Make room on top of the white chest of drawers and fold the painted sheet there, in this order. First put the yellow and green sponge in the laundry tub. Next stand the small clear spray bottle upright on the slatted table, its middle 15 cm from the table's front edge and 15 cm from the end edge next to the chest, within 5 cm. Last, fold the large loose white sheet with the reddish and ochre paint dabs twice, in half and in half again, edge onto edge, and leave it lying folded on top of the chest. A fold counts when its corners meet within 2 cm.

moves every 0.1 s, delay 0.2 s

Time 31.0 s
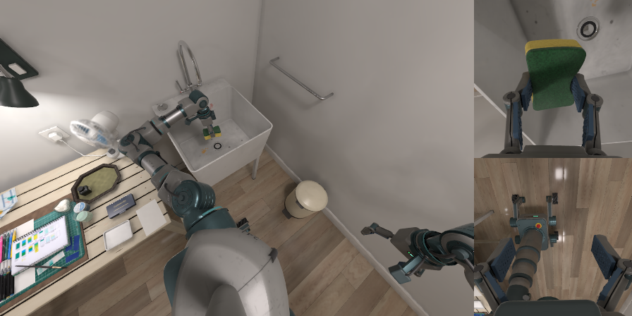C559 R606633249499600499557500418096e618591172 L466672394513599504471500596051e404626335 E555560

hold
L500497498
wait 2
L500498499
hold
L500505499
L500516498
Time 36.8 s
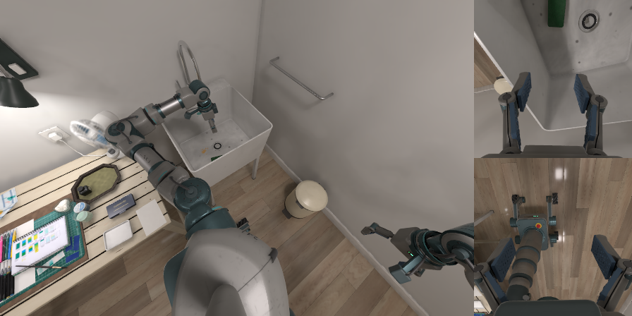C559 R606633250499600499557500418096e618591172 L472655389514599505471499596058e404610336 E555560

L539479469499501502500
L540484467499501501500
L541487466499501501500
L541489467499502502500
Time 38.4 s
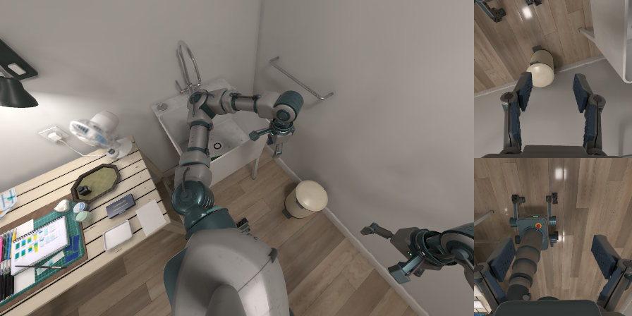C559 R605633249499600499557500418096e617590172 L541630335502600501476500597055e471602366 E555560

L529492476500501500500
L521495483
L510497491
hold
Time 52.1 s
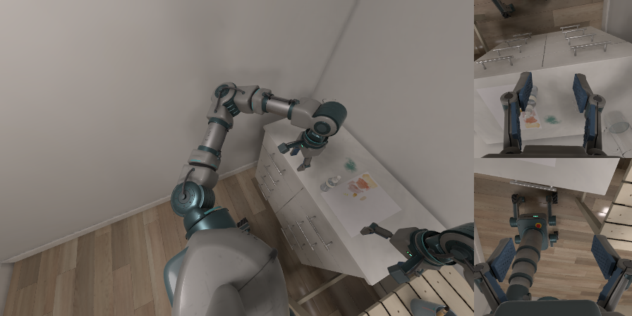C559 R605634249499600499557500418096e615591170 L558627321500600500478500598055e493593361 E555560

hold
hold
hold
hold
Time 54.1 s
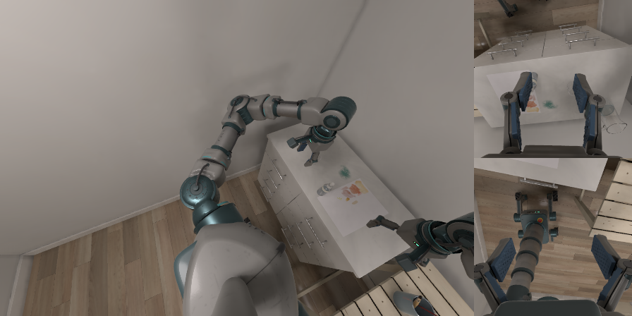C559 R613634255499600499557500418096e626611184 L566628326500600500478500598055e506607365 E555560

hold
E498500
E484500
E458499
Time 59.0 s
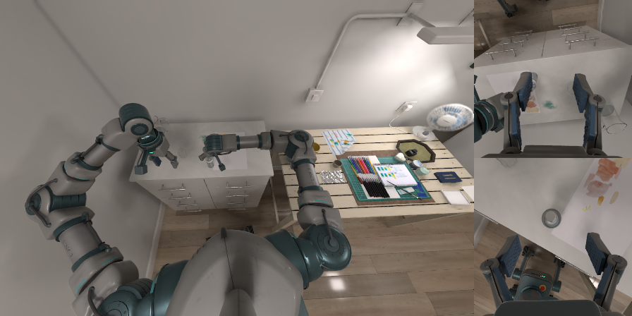C557 R467672362475589537583500556084e561621340 L436627325500600500401500512055e380606281 E485558

R493531509
R493527509
R494524509
R494523509
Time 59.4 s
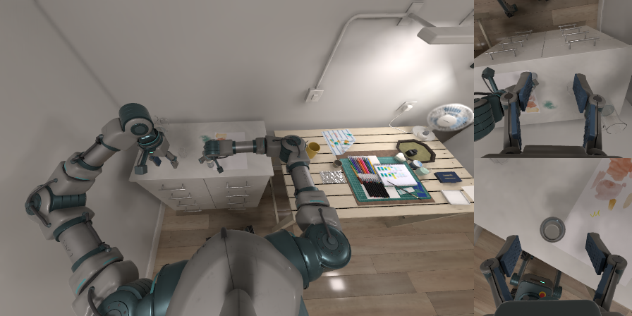C557 R464686366476590537583500556084e557628339 L437627325500600500401500512055e380606281 E485558

R495520509501500501500
R496515506
R499508503
hold
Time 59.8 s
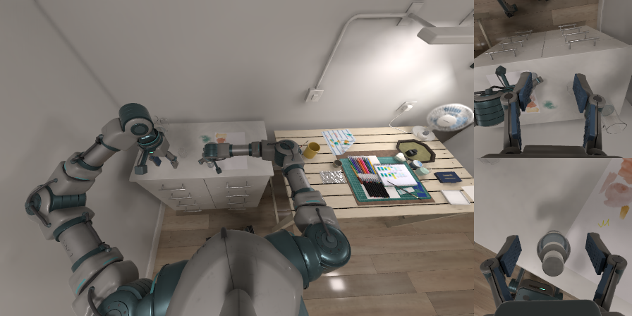C557 R461696370475589537583500556084e553633338 L437627325500600500401500512055e380606281 E485558

hold
R502498499500500500482
hold
hold
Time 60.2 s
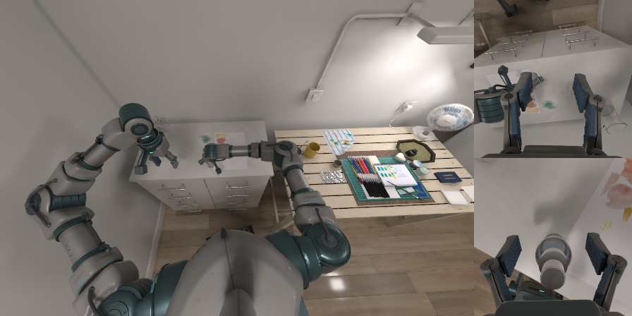C557 R461698370475589537583500556084e552634337 L437627325500600500401500513055e380606281 E485558

hold
R501498499500500500482
hold
hold
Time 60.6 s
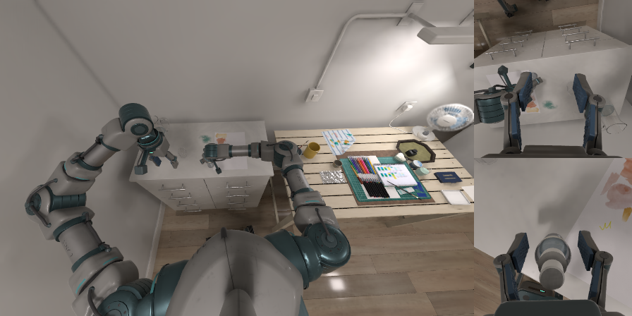C557 R461698370475589537583500556064e552634337 L437627325500600500401500512055e380606281 E485558

hold
R501499499500500500481
hold
hold
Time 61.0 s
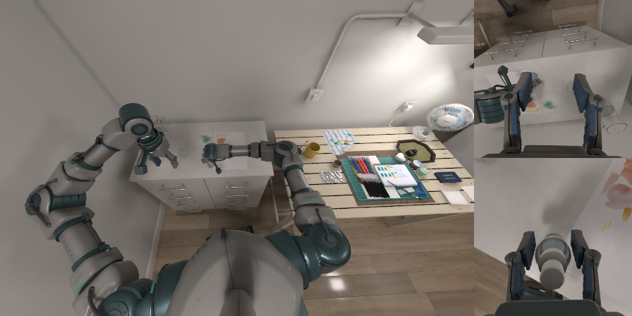C557 R461698370475589537583500556045e552634337 L437627325500600500401500512055e380606281 E485558

hold
hold
hold
hold
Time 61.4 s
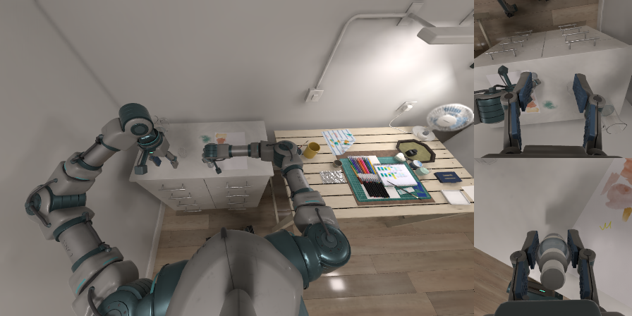C557 R461698370475589537583500556038e552634337 L437627325500600500401500512055e380606281 E485558

hold
R501487499
R503474499
R510466498
R520466497
R534476495
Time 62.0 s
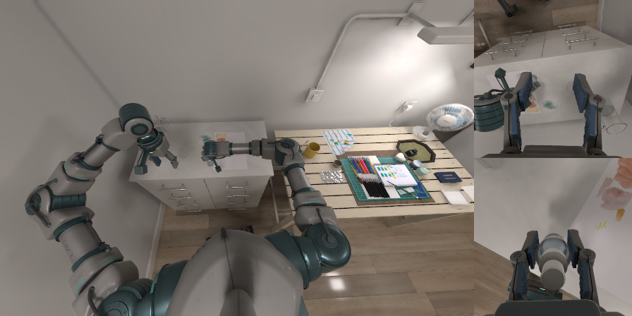C558 R461691370475589537583500556038e553632338 L437627325500600500401500512055e380606281 E485558

R548488494
R554496494 L502498499
R555498494
R555500493499500500500
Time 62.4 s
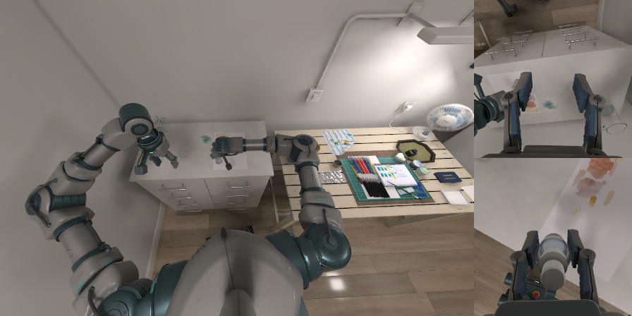C557 R477683368475589538583499556038e567626338 L437627325500600500401500513055e380606281 E485558

R554500493
R555500493
R555499493
R554499493
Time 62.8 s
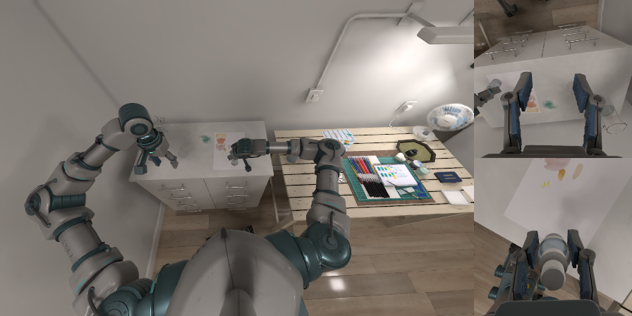C557 R500683366474589538583500556038e589625332 L436627325500600500401500513055e379606281 E485558

R554499493
R554500493
R553500493
R553499492
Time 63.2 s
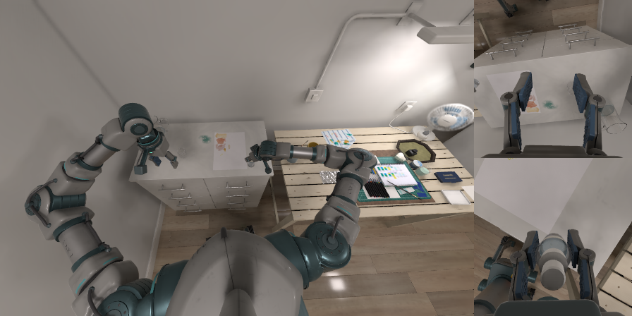C557 R524683363475589538583500556038e610623320 L436627325500600500401500513055e379606281 E485558

R553499492
R553500491
R552501490
R550502488500502500500
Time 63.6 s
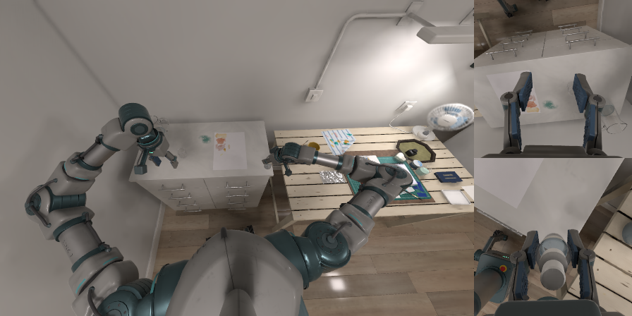C557 R547683360475589538583500556038e627620302 L436627325500600500401500513055e379607281 E485558

R547503487500505500500
R542504487500510500500
R537505487500515500500
R534505487500518500500
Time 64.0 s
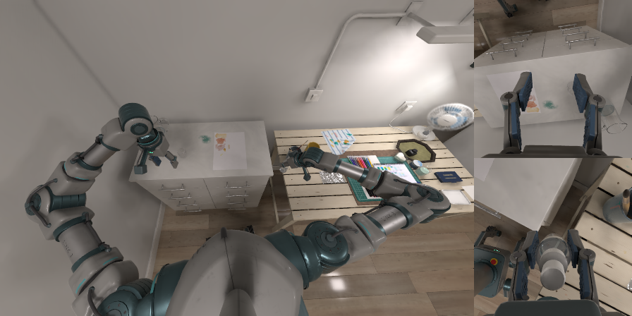C557 R569685355476589539586500552038e636617282 L436627325500600500401500513055e378607281 E485558

R534505486499519499500
R534506485499519499500
R534507484500518500500
R533507483500518500500e504497477
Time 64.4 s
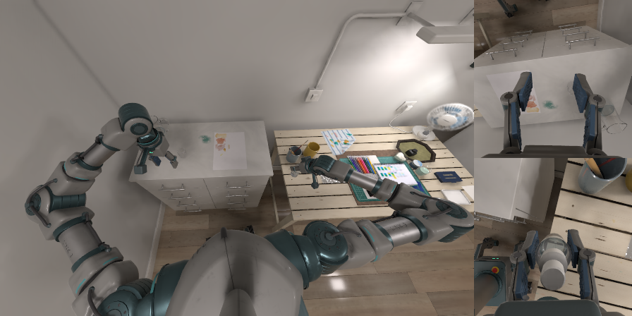C557 R584688350488589543596500527038e640613270 L436627325500600500401500513055e378607281 E485558

R534507483500519500500
R533507483500519500500
R533509482500518499500
R532509484500518499500
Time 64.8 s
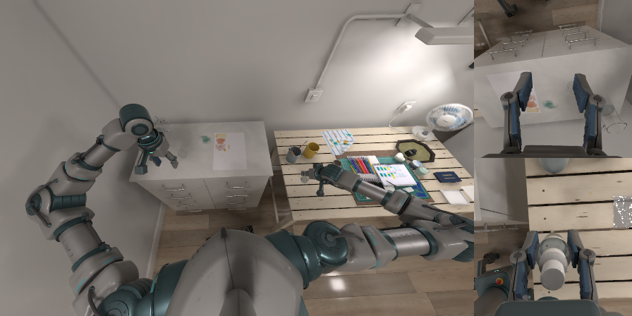C557 R599693343500589545600500499038e641612260 L436628325500600500401500512055e378607281 E485558

R529510485500518500500
R525513486499517500500
R523518487500515500500
R517528491500508499500e500509508
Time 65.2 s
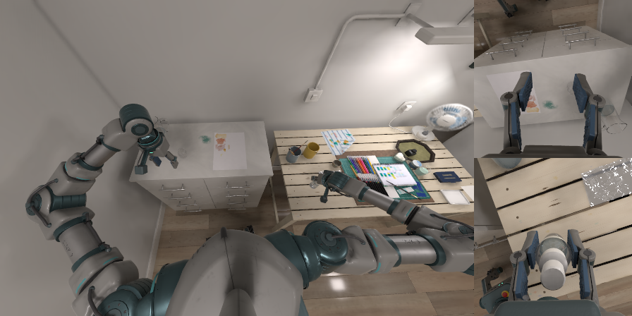C557 R614699336514589543595500469038e641610253 L436628325500600500401500512055e378607281 E485558

R510536494
R504532497500500500500
R500523498
R498514498
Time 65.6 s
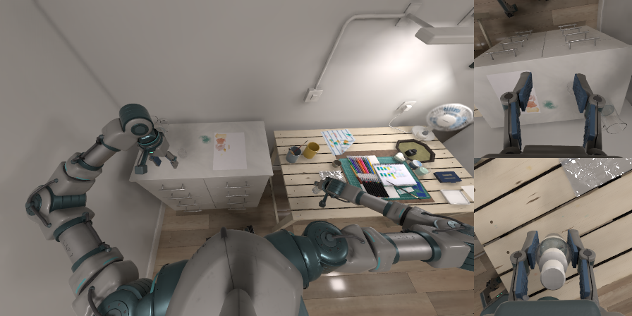C557 R619711334517589542593500462038e641613256 L436627325500600500401500512055e378607281 E485558

R498510498
R499509498
R499508499
R500504499
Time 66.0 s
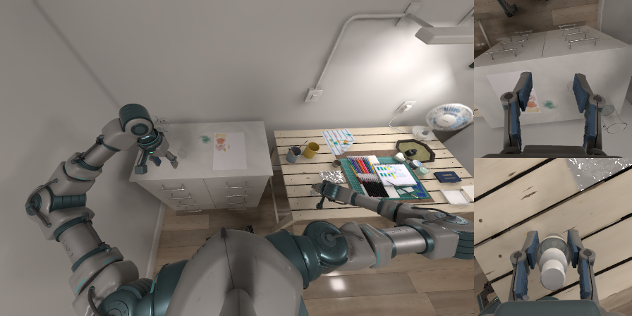C557 R619719333517589542593500462038e641615261 L436627325500600500401500512055e378607281 E485558

hold
hold
hold
R500500499500500500514
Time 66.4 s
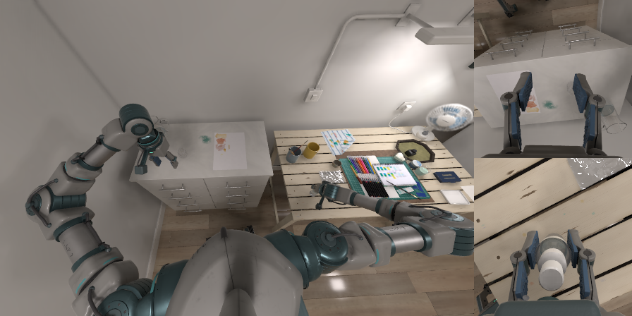C557 R620720334517589542593500462038e641615263 L436627325500600500401500512055e379607281 E485558

R500498499500500500538
R499497499
R499494499500500499525
R499485498
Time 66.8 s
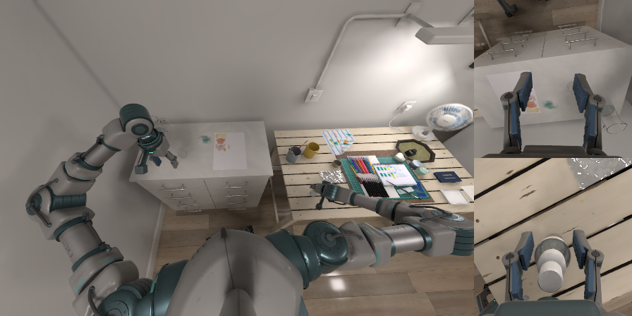C557 R619720334517589542593500462061e641615263 L436627325500600500401500512055e378607281 E485558

R498474496
R498463496e501492475
R499457497499501501500e500491474
R500459498495504503500e499491484
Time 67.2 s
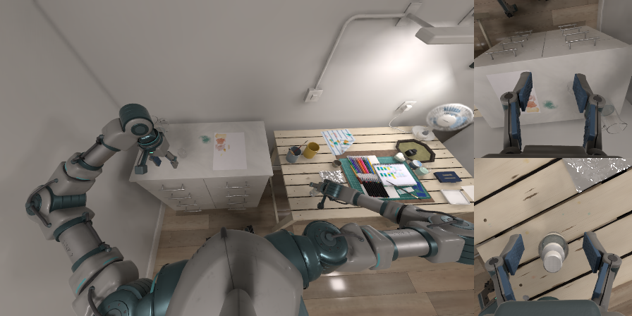C557 R619712333518589542593499462077e641613259 L436627325500600500401500512055e378607281 E485558

R499462500490507505503e500493494
R493466503487509507500
R486470505487510507500
R481478505490513507500
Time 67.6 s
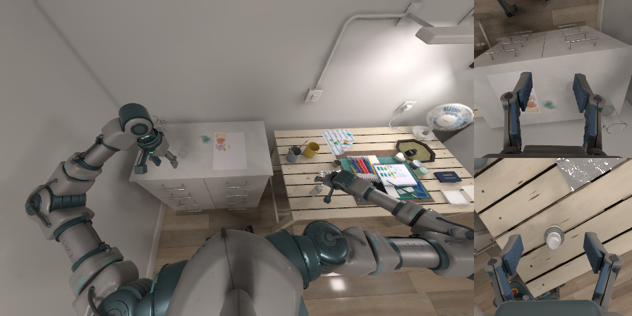C557 R619695333515594531590500455080e641610250 L436627325500600500401500512055e378607281 E485558

R478485506495516506500
R474489507498518505500
R470491507498519504500
R468492507497518504500
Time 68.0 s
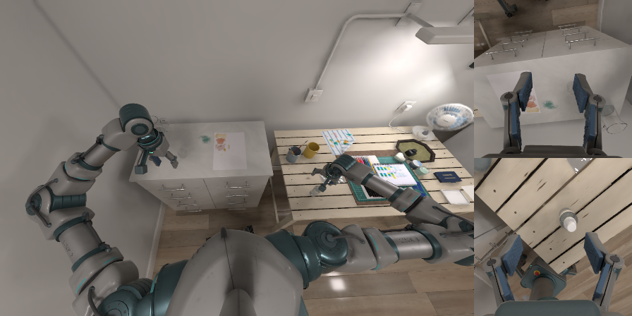C557 R610687335511598517578503438080e641611257 L436627325500600500401500512055e378607281 E485558

R466492509498517505500
R465492509498518505500
R466492508498518505500
R465492508498518505500
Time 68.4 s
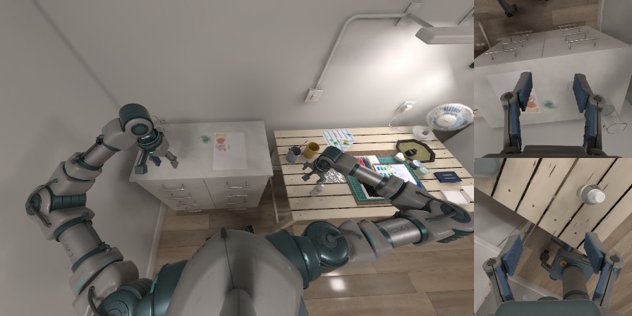C557 R597685339508599512558505418080e640613269 L436627325500600500401500512055e378607281 E485558

R466493508498518505500
R466494508498518505500
R466494508498518505500
R466494508498517505500
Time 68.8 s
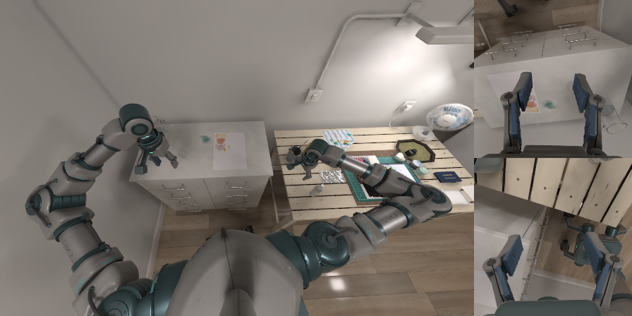C557 R582682343504600506532505405080e636616282 L436627325500600500401500512055e378607281 E485558

R466495508498517505500
R466496508499518505500e485502527
R467497508499518505500e485500525
R467498508498518505500
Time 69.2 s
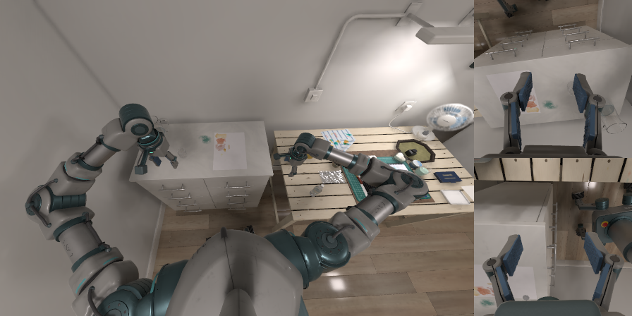C557 R567681347498600503506503400080e631618295 L436627325500600500401500512055e379607281 E485558

R467499507498518505500
R467499508501518505500
R468500508504518504497
R470501507505517504500
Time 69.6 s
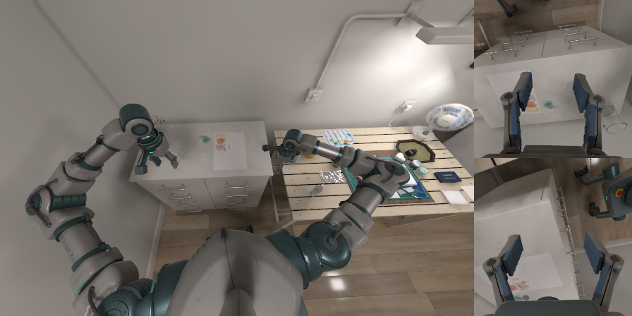C557 R553681351492600502477500403080e624619305 L436627325500600500401500512055e379607281 E485558

R469502507505517504500
R470503507505518504500
R470503508505518504500
R470504508505518504500
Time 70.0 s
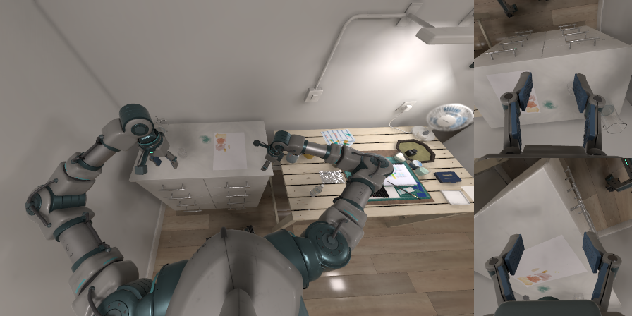C557 R540682355488599511452504412077e618621313 L436627325500600500401500512055e379607281 E485558

R470504507505517504500
R470505507504517504497e476506518
R470506507504518504500
R470506507505518503500
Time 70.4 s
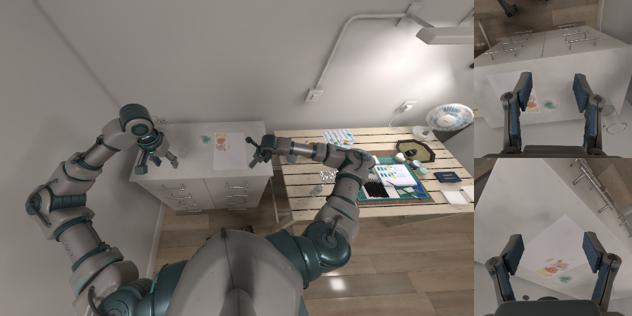C557 R527685359487597521430506429077e610624320 L436627325500600500401500512055e379607281 E485558

R471507507505518503500
R471507507505518504500
R471507507505518504497
R471507507505517504500
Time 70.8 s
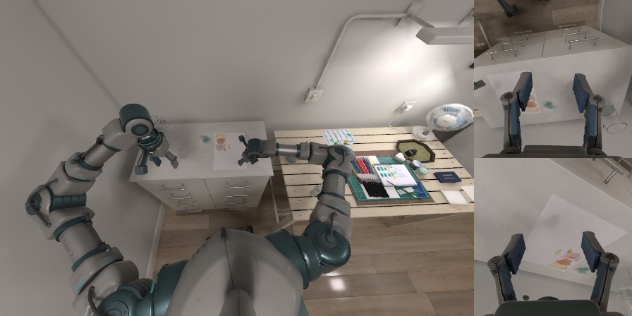C557 R514689363490595530413506451074e598628327 L436627325500600500401500512055e379607281 E485558

R472506507505517503500
R473507506505518503500
R475508506505517504500
R478514505504514503500e471511505
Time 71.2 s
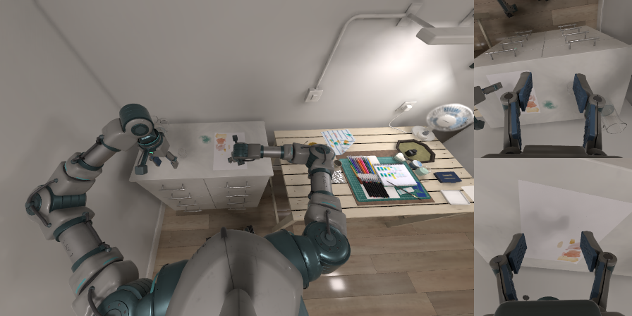C557 R502692367494592539403504477071e585634333 L436627325500600500401500512055e379607281 E485558

R482521504503510502500
R490523502502505501500
R497521500
R501512499
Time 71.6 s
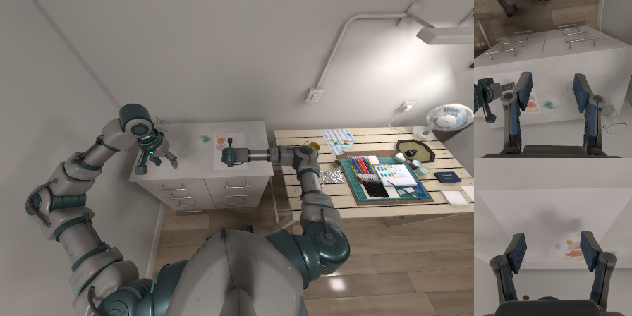C557 R493700369499590544400501496071e572639335 L436627325500600500401500512055e380607281 E485558

hold
hold
hold
R501505499
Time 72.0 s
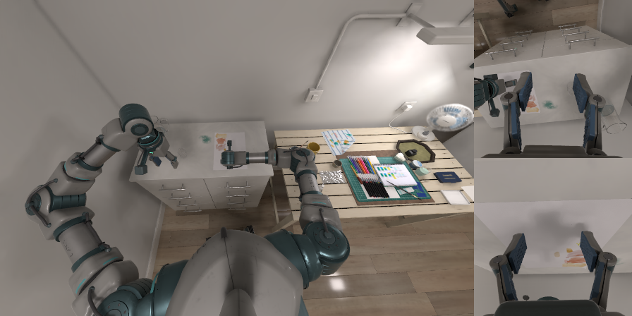C557 R492705369499590544400501497071e571642334 L436627325500600500401500512055e379607281 E485558

R501511499
R501511499
R501508500
R501507499
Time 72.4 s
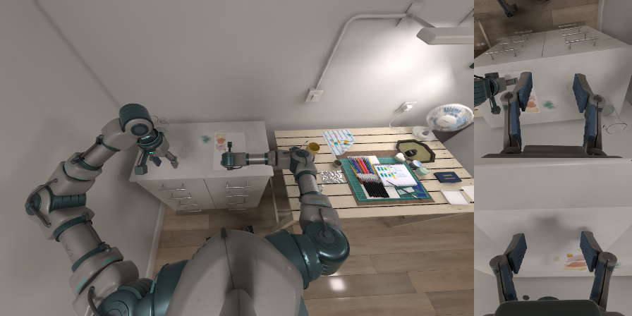C557 R493708369499590544400501496071e571644333 L436627325500600500401500512055e379607281 E485558

R501506499
R501503499
R501501499500500500497
hold
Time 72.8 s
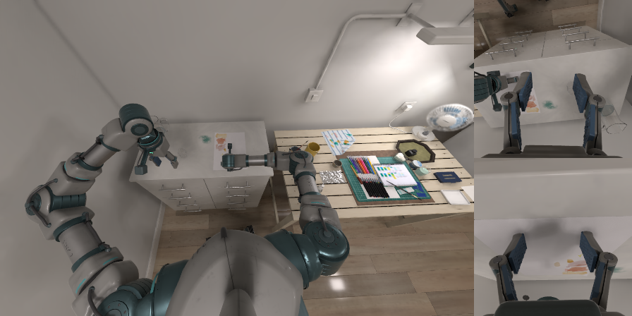C557 R492711369499590544400500496072e570645333 L436627325500600500401500512055e379607281 E485558

hold
hold
hold
R505500499500497499500 L502510500503502501500
R509499499500492499500 L503524500507504502500e492503491
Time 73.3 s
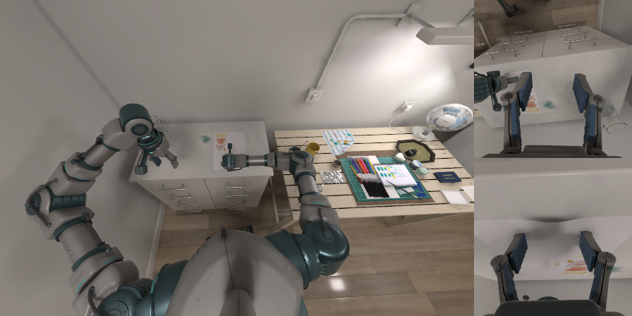C557 R492711370498590544400500496070e570646333 L436627325500600500401500512055e379607281 E485558

R514499499500488500500 L504536500510505502500e489505487
R518499499500485500500e513498498 L505543500512507503500e489515488
R518499499500483499500e525492496 L506549501513508503500e491524490
R518500499500483500500e524489496 L506550502514508503500
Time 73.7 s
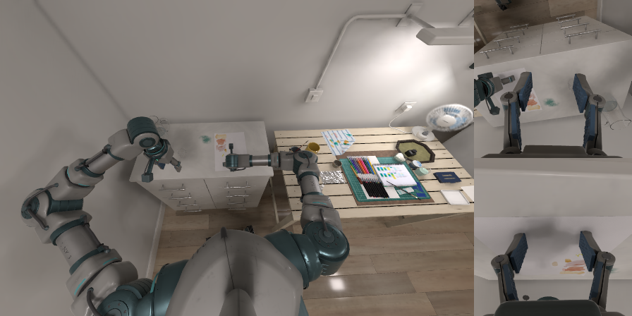C557 R496711369494590544401500486069e576644332 L437637325497600509402496517055e377609278 E485558

R517500500500483500500e523491495 L506551501514508503500
R516499500500483499500 L506550501514507503500
R516500500500483499500 L506550501515507504500
R515500501500483500500 L506549500515508504500
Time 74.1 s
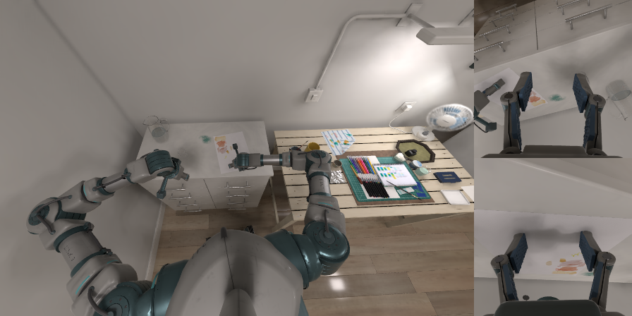C557 R502711369483590541408500461069e587640330 L439660327494595529405486526055e373619273 E485558

R514500502499483500500 L506544498514508505500
R513500502500484499500 L506537496512507507500
R512499503500484499500 L506526496511506511500
R511500502500483499500 L504516497510505514500e512513511
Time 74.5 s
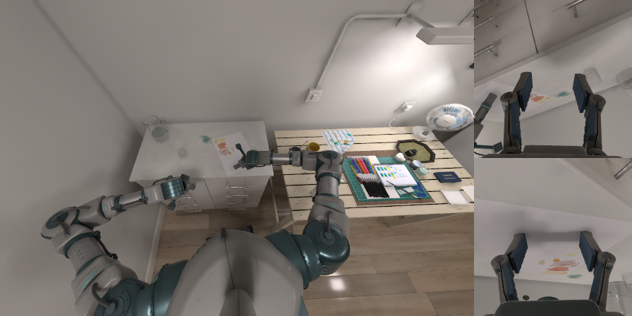C557 R508711370473590535421500439069e595637327 L441682327492587549409473533055e372633269 E485558

R511500503500483500500 L503512498509504515500
R510499503500483500500 L502511497509504515500
R508499503500483499500 L503511496509504515500
R506499503500483499500 L503511496509504516500
